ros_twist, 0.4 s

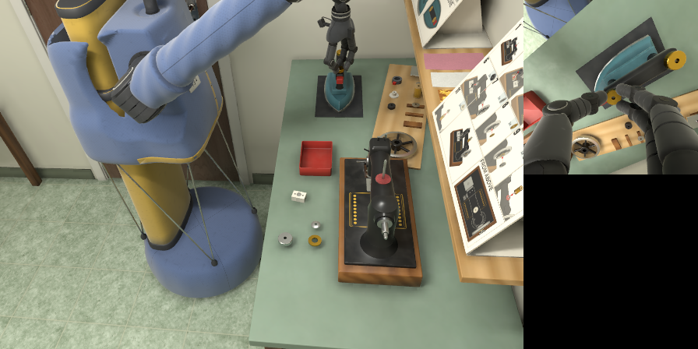R 599 180 936, -1 0 -100, 53 85 -1, 14, tips 0 -17 174, 15 18 177, -15 20 177. Base. Camera 701 -1211 1801, -21 68 -70, 97 21 -9

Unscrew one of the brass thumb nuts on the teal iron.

twist: {linear: {x: 0.008, y: 0.000, z: 0.000}, angular: {x: 0.01, y: 0.01, z: 1.83}}
gripper: {position: 0.000}
thumb: {thumb_x: 0.000, thumb_y: -0.010, thumb_z: 0.007}
index: {index_x: 0.000, index_y: 0.007, index_z: 0.005}
middle: {middle_x: 0.000, middle_y: 0.008, middle_z: 0.005}
cmd_vel: {linear: {x: 0.000, y: 0.000}, angular: {z: 0.000}}
